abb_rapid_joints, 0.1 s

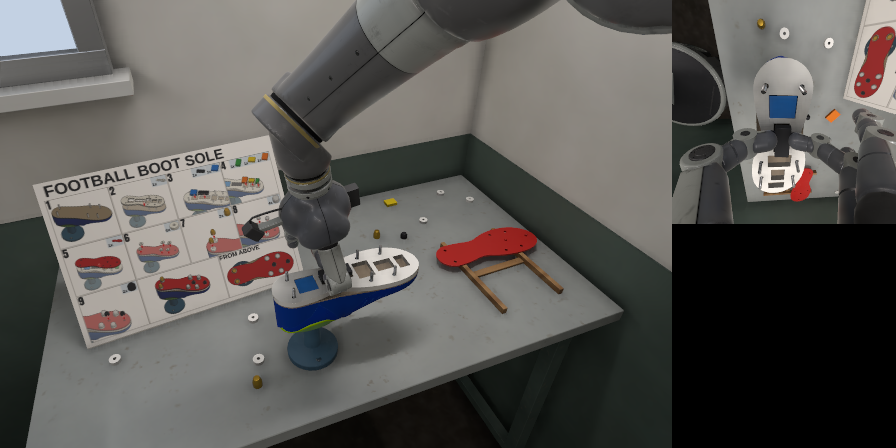R joints -49 45 -10 84 -18 58 8, 563 394 170, 13 -10 -99, 94 34 8, 13, tips 0 -21 158, 30 98 176, 0 16 160, -30 95 176. Torso joints 805. Base. Camera 27 379 656, 81 0 -59, -1 -100 -2
MoveAbsJ [-48.7,44.9,-9.9,84.2,-18.3,58.1,8.4], vmax, fine, tool0;
g_MoveTo 13.2;
Set_thumb [0.0,-20.6,157.9];
Set_index [30.3,97.9,175.7];
Set_middle [0.0,15.8,160.0];
Set_ring [-30.3,94.8,176.5];
Set_torso [805.0];
Set_base [0.0,0.0,0.0];

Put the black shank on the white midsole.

MoveAbsJ [-48.3,44.8,-9.5,84.8,-17.6,56.9,8.5], vmax, fine, tool0;
g_MoveTo 0.0;
Set_thumb [0.0,-17.1,156.4];
Set_index [30.3,97.8,175.7];
Set_middle [0.0,9.8,157.0];
Set_ring [-30.3,94.4,176.6];
